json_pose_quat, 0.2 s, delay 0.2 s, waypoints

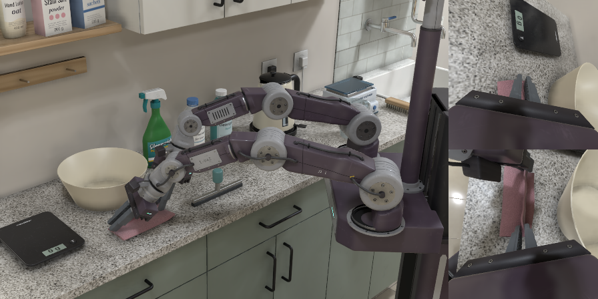R 653 6 908, 34 20 -92, 86 -45 22, 10. L 759 124 911, 68 -5 -73, 40 -82 42, 9. Camera 378 1566 1841, 5 -90 -43, -100 -6 0
{"right": {"position": [0.653, 0.006, 0.908], "rotation": [0.006, 0.828, 0.522, 0.202], "gripper": 0.010}, "left": {"position": [0.759, 0.124, 0.911], "rotation": [0.133, 0.890, 0.273, 0.340], "gripper": 0.009}}

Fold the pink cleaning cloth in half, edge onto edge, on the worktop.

{"right": {"position": [0.656, 0.004, 0.911], "rotation": [0.008, 0.829, 0.522, 0.202], "gripper": 0.018}, "left": {"position": [0.761, 0.121, 0.914], "rotation": [0.133, 0.889, 0.273, 0.342], "gripper": 0.018}}
